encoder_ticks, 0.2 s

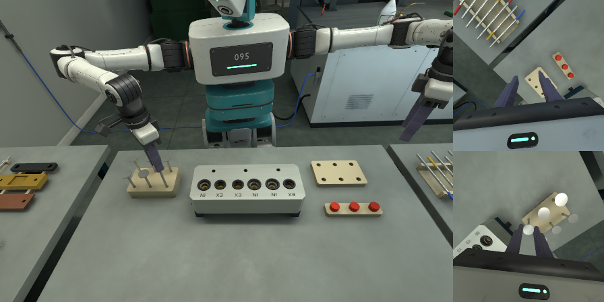R joints 118 68 -111 119 -79 90 -76, 385 -308 167, 1 0 -100, -82 -57 -1, 29. L joints 111 75 -94 96 -83 106 -107, 417 445 228, 0 0 -100, 78 -63 0, 55. Torso joints 340. Base. Camera 858 -93 664, -71 1 -71, 9 99 -7
3392,2821,788,3399,1154,3067,1183,29,3314,2899,983,3142,1109,3257,834,55,340,0,0,2048

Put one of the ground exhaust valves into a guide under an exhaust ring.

3456,2777,810,3365,1227,3122,1195,19,3315,2898,983,3140,1109,3258,832,55,340,0,0,2048
